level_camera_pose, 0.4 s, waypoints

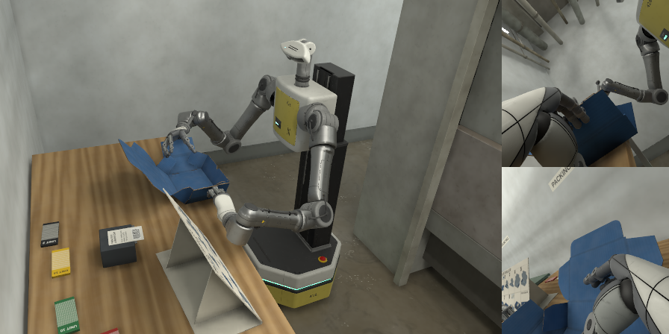R -259 865 1611, 44 40 -80, -83 -17 -54, 104, tips 9 -10 133, 25 108 136, 7 113 136, -12 113 131. L -81 941 1321, -35 62 70, 27 79 -55, 70, tips 12 -8 134, 25 -94 136, 7 -94 135, -11 -94 132. Base. Camera 1009, 2 50 87, 100 -5 0
R435716653544540420417483446104t500500500i500500500m500500500r500500500 L480735580465562570527579445070t500500500i500500500m500500500r500500500 B500500500

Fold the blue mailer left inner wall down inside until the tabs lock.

R435716653536527411408494461104i501504499r500499500 Lt500501500
